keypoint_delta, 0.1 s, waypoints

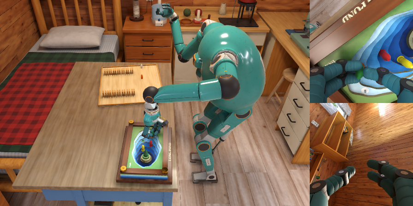R 45 577 1741, -42 -56 -72, 87 -47 -15, 20, tips 0 -20 145, 12 18 147, -12 18 147. L -9 871 854, 1 100 0, -64 1 -77, 1, tips 0 10 129, 12 -7 130, -12 -8 131. Base. Camera 1765, 0 62 78, 100 0 0

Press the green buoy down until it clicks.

R500500500496502500504498499i500500500m500501500 L489482498501499504496499497t500498498i500502499m500503498 B500500501
